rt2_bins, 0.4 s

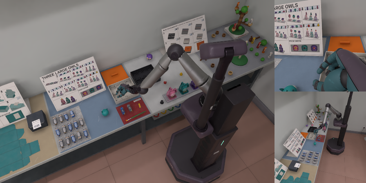R 457 504 139, 6 70 -71, 100 -8 0, 6, tips 15 32 124, 16 62 125, 6 44 74, -10 41 66, -21 39 60. Base. Camera -510 729 1526, 54 -21 -81, -42 -90 -5

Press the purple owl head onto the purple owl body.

0 146 104 128 117 129 125 238 128 128 128 128 128 128 128 128 128 128 128 128 128 128 128 128 128 128
